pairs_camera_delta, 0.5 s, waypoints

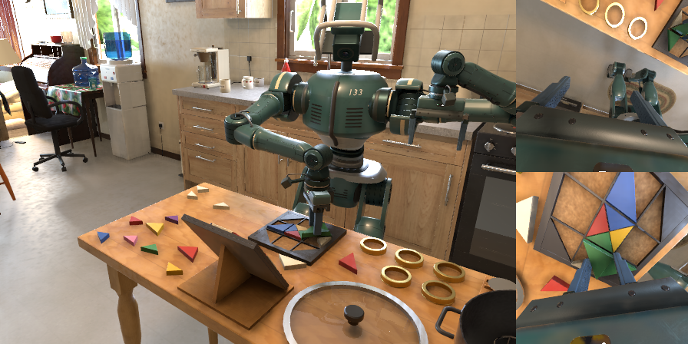R 163 155 1104, 1 93 36, -12 -36 93, 41. L 479 -80 1049, 1 93 36, -89 -16 43, 110. Base. Camera 590, -1 -93 -36

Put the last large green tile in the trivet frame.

R: position x=+2 y=+3 z=+1 rotation rx=+0.0 ry=-0.1 rz=-0.1 grip=-2 | base forward=+0 left=+0 turn_left=+0.0
